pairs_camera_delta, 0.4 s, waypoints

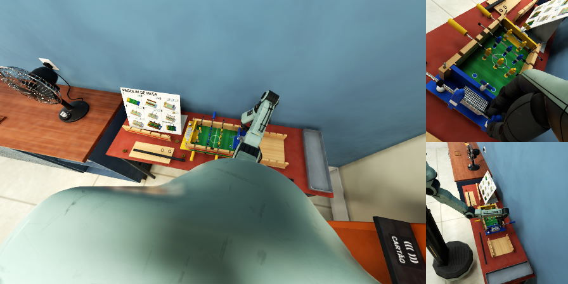R 248 -88 945, 33 49 81, -93 1 38, 6, tips 20 44 148, 31 70 150, 8 69 150, -13 52 68. Base. Head 20 62. Camera 945, 0 -47 -88

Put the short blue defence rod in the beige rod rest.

position x=+90 y=+18 z=-2 rotation rx=-1.3 ry=+7.8 rz=-4.6 grip=-6 thumb thumb_x=+2 thumb_y=+18 thumb_z=-6 index index_x=-2 index_y=-9 index_z=-3 middle middle_x=-1 middle_y=-9 middle_z=-4 ring ring_x=+0 ring_y=+0 ring_z=+0 | base forward=+0 left=+0 turn_left=+0.0
